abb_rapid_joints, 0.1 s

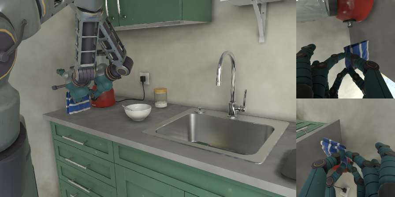R joints -30 67 4 97 -39 -34 -7, 676 511 1082, 35 86 -38, 3 39 92, 0, tips 0 -17 232, 37 123 233, 0 10 236, -37 123 233. L joints -17 64 -31 82 -68 68 131, 771 507 1083, -1 92 -39, -13 -39 -91, 0, tips 0 15 231, 37 -124 233, 0 -13 235, -37 -125 232. Torso joints 197. Camera -82 -665 1332, 75 62 -23, 63 -78 -4
T_ROB_R: MoveAbsJ [-30.2,66.6,3.8,96.9,-38.9,-34.2,-6.6], vmax, fine, tool0;
T_ROB_R: g_MoveTo 0.0;
T_ROB_R: Set_thumb [0.0,-16.9,232.3];
T_ROB_R: Set_index [36.8,123.4,232.7];
T_ROB_R: Set_middle [0.0,10.1,236.4];
T_ROB_R: Set_ring [-36.8,123.4,232.6];
T_ROB_L: MoveAbsJ [-16.7,64.5,-30.8,82.0,-68.2,68.0,130.5], vmax, fine, tool0;
T_ROB_L: g_MoveTo 0.0;
T_ROB_L: Set_thumb [0.0,14.8,231.5];
T_ROB_L: Set_index [36.8,-124.3,232.5];
T_ROB_L: Set_middle [0.0,-12.9,235.3];
T_ROB_L: Set_ring [-36.8,-124.8,232.1];
Set_torso [196.8];

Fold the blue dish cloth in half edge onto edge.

T_ROB_R: MoveAbsJ [-29.0,69.5,4.8,95.7,-39.1,-39.3,-7.1], vmax, fine, tool0;
T_ROB_R: g_MoveTo 0.4;
T_ROB_R: Set_thumb [0.0,7.6,220.6];
T_ROB_R: Set_index [36.9,123.7,232.6];
T_ROB_R: Set_middle [0.0,-29.1,214.4];
T_ROB_R: Set_ring [-36.9,123.7,232.4];
T_ROB_L: MoveAbsJ [-15.3,66.6,-30.2,81.5,-72.7,70.5,133.8], vmax, fine, tool0;
T_ROB_L: Set_thumb [0.0,-7.5,221.0];
T_ROB_L: Set_index [36.9,-124.0,232.6];
T_ROB_L: Set_middle [0.0,22.9,216.7];
T_ROB_L: Set_ring [-36.9,-124.4,232.2];
